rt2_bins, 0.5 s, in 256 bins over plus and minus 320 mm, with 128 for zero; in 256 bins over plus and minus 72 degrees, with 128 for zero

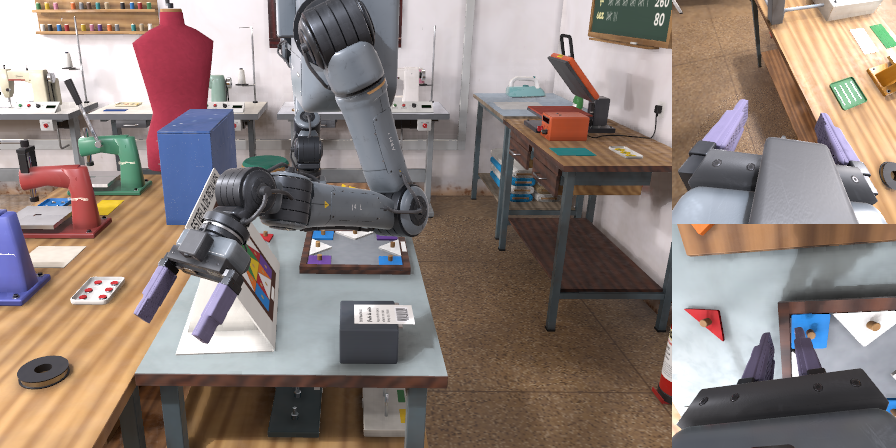R 33 -337 906, 0 -12 -99, -100 4 0, 30. L 306 563 1095, 49 59 -64, 77 -64 0, 94. Base. Camera 202 1301 1489, -14 -93 -34, -99 15 0

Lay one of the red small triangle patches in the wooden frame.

0 168 115 124 137 128 128 174 128 128 128 128 128 128 0 128 128 128
